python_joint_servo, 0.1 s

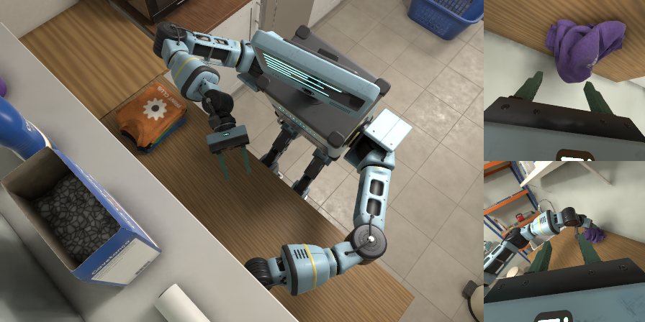R joints 142 42 -91 122 66 -27 -118, 464 19 1292, 49 84 -21, 84 -52 -13, 51. L joints 121 32 -96 68 62 -66 59, 751 275 1061, 65 17 -74, -25 97 0, 80. Torso joints 435. Base. Camera 701 238 2134, -29 -26 -92, -69 73 2
right.servo_j([2.485, 0.738, -1.581, 2.136, 1.153, -0.468, -2.067])
right.gripper.move(0.051)
left.servo_j([2.116, 0.550, -1.670, 1.195, 1.081, -1.150, 1.027])
left.gripper.move(0.080)
torso.move(0.435)
base.move(0.000, 0.000, 0.000)

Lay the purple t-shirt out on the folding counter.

left.servo_j([2.101, 0.547, -1.669, 1.169, 1.078, -1.130, 1.011])
left.gripper.move(0.090)
